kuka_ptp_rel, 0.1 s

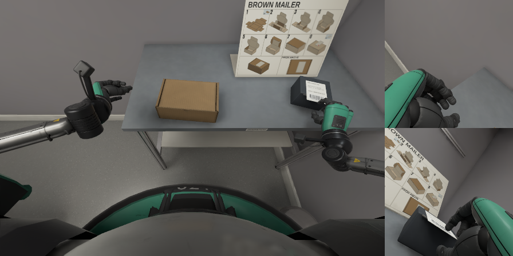R joints 56 90 -109 112 -56 -69 145, 430 -476 75, 74 -27 -61, 57 -21 79, 15, tips 15 26 125, 15 68 126, 6 43 74, -10 40 66, -21 39 60. L joints 33 77 -61 139 -5 -69 165, 460 231 155, 73 -46 -51, -49 -87 8, 14, tips 15 -32 124, 21 -61 125, 4 -61 125, -12 -61 122, -28 -64 109. Torso joints 325. Base. Head 0 57. Camera 91 0 514, 50 0 -87, 0 -100 0

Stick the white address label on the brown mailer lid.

R: PTP_REL {A1 -0.03, A2 -0.15, A3 -0.01, A4 -0.19, A5 0.01, A6 -0.01, A7 0.06}
R: GRIP(14.9)
